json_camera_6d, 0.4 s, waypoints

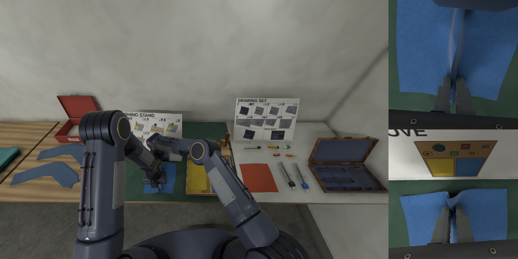R -195 216 899, 0 70 71, 100 -1 1, 8. L -192 308 807, 0 70 71, 100 -1 1, 7. Base. Camera 813, 0 -71 -71
{"right": {"position": [-0.195, 0.216, 0.899], "rotation": [-0.014, -0.710, 0.705, 1.000, -0.009, 0.010], "gripper": 0.008}, "left": {"position": [-0.192, 0.308, 0.807], "rotation": [-0.017, -0.711, 0.703, 1.000, -0.012, 0.011], "gripper": 0.007}, "base": [0.000, 0.000, 0.000]}

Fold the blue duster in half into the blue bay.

{"right": {"position": [-0.195, 0.189, 0.870], "rotation": [-0.007, -0.711, 0.703, 1.000, -0.008, 0.003], "gripper": 0.008}, "left": {"position": [-0.192, 0.281, 0.779], "rotation": [-0.010, -0.707, 0.707, 1.000, -0.006, 0.009], "gripper": 0.006}, "base": [0.000, -0.001, 0.000]}
